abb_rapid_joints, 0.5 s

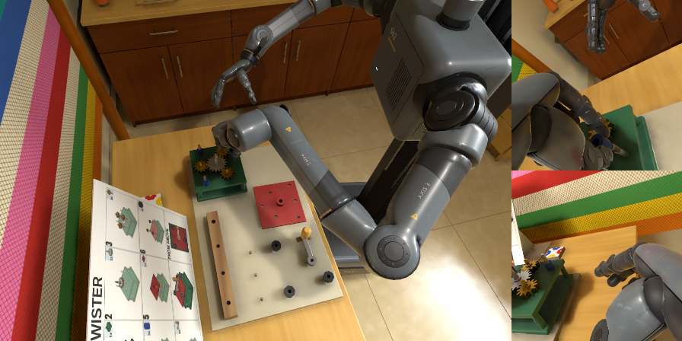R joints 20 70 -42 104 -65 23 -169, 526 -115 116, -9 80 -60, 100 9 -3, 96, tips 17 -13 122, 29 106 123, 6 107 125, -18 107 121. L joints 40 58 -41 120 72 -63 0, 533 91 135, 0 0 -100, -50 87 0, 1, tips 16 -34 123, 25 -58 125, 6 -45 64, -14 -43 56. Torso joints 632. Base. Camera 508 615 827, -4 -55 -84, -100 4 2
T_ROB_R: MoveAbsJ [20.2,70.4,-41.5,103.9,-64.5,23.2,-168.9], vmax, fine, tool0;
T_ROB_R: g_MoveTo 96.0;
T_ROB_R: Set_thumb [16.9,-12.6,122.0];
T_ROB_R: Set_index [29.1,106.0,123.5];
T_ROB_R: Set_middle [5.6,106.9,124.6];
T_ROB_R: Set_ring [-18.0,106.8,121.1];
T_ROB_L: MoveAbsJ [40.1,58.3,-41.1,120.5,71.8,-63.4,-0.2], vmax, fine, tool0;
T_ROB_L: g_MoveTo 1.2;
T_ROB_L: Set_thumb [16.5,-33.7,123.5];
T_ROB_L: Set_index [24.5,-58.2,124.8];
T_ROB_L: Set_middle [5.6,-44.7,63.7];
T_ROB_L: Set_ring [-13.5,-42.6,56.2];
Set_torso [631.6];
Set_base [0.0,0.0,0.0];

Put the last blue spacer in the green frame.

T_ROB_R: MoveAbsJ [20.2,70.3,-41.5,103.8,-64.5,23.3,-168.9], vmax, fine, tool0;
T_ROB_R: Set_thumb [16.8,-12.6,122.0];
T_ROB_L: MoveAbsJ [38.7,59.0,-41.3,122.5,69.5,-62.2,0.7], vmax, fine, tool0;
T_ROB_L: g_MoveTo 0.0;
T_ROB_L: Set_thumb [19.9,-40.9,121.5];
T_ROB_L: Set_index [23.5,-50.7,122.1];
T_ROB_L: Set_middle [5.6,-44.5,63.8];
T_ROB_L: Set_ring [-13.4,-42.5,56.5];
Set_base [0.1,0.1,0.0];
